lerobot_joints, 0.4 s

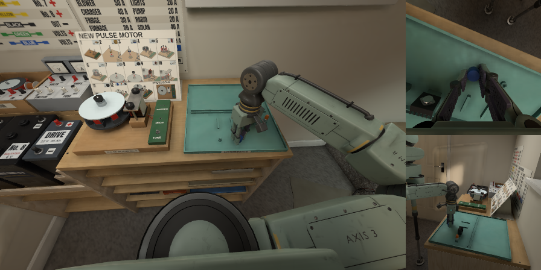R joints 90 100 -77 125 106 -95 16, 563 -165 27, -1 0 -100, -35 94 0, 24. Torso joints 564. Base. Head -3 52. Camera 231 -4 467, 62 -4 -78, -6 -100 0
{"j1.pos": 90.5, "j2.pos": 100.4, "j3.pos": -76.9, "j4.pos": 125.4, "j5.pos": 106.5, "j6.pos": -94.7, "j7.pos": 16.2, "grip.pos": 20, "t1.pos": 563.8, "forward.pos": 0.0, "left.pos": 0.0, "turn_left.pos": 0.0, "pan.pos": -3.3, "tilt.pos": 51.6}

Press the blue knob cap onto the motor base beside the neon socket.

{"j1.pos": 88.9, "j2.pos": 102.8, "j3.pos": -72.6, "j4.pos": 124.0, "j5.pos": 110.8, "j6.pos": -97.0, "j7.pos": 17.8, "grip.pos": 11, "t1.pos": 563.4, "forward.pos": 0.0, "left.pos": -0.1, "turn_left.pos": 0.0, "pan.pos": -3.1, "tilt.pos": 51.5}
